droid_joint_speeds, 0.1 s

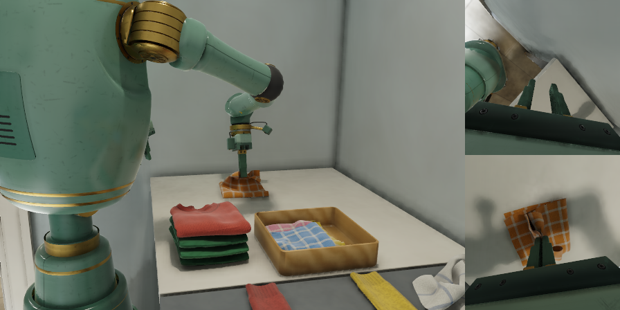R joints 73 27 -92 71 110 -107 -46, 485 -219 853, -21 -18 -96, -78 -57 28, 3. L joints 11 3 -34 121 49 -140 -21, 374 88 887, 30 0 -95, 91 -30 29, 30. Torso joints 380. Base. Camera -654 -786 1222, 86 46 -24, 47 -88 1

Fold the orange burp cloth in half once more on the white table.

[-0.06, -0.22, 0.04, -0.37, -0.08, 0.07, -0.18, 0.96, 0.00, 0.00, 0.00, 0.00, 0.00, 0.00, 0.00, 0.73, 0.000, 0.000, 0.000, 0.00]
